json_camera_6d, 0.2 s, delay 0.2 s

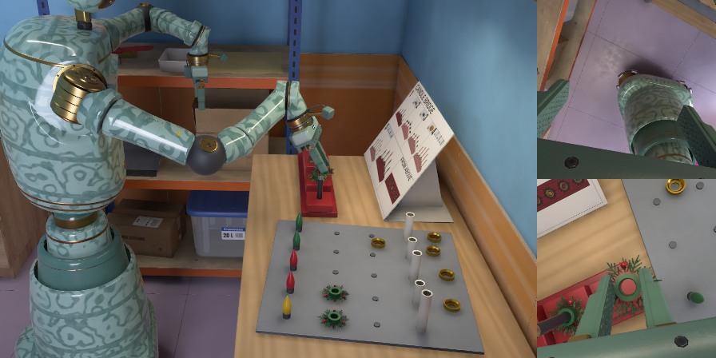R 145 -37 1552, 47 83 30, -24 45 -86, 26. L -224 -259 1916, -2 88 47, 20 46 -87, 110. Base. Camera 849, 1 -88 -47
{"right": {"position": [0.145, -0.037, 1.552], "rotation": [0.849, -0.333, -0.409, -0.239, 0.449, -0.861], "gripper": 0.026}, "left": {"position": [-0.224, -0.259, 1.916], "rotation": [0.980, -0.079, 0.183, 0.199, 0.460, -0.865], "gripper": 0.110}, "base": [0.000, 0.000, 0.000]}

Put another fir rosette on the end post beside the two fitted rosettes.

{"right": {"position": [0.143, -0.042, 1.590], "rotation": [0.857, -0.357, -0.371, -0.186, 0.457, -0.870], "gripper": 0.020}, "left": {"position": [-0.224, -0.259, 1.916], "rotation": [0.980, -0.080, 0.183, 0.199, 0.459, -0.866], "gripper": 0.110}, "base": [0.000, 0.000, 0.000]}
